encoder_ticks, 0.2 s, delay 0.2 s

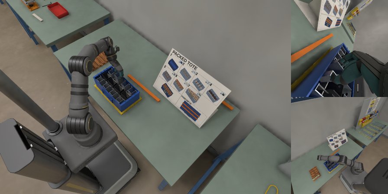R joints -45 44 -9 75 -17 93 128, 421 204 117, -18 -1 -98, -2 -100 2, 29, tips 12 17 105, 18 58 105, 4 58 105. Torso joints 586. Base. Camera 61 -450 1031, 36 39 -85, 74 -67 0
1536,2551,1943,2900,1852,3102,3507,29,12,17,105,18,58,105,4,58,105,586,0,0,2048

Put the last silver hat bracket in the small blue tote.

1536,2560,1943,2906,1854,3087,3512,14,13,37,100,17,45,102,3,52,103,586,0,0,2048
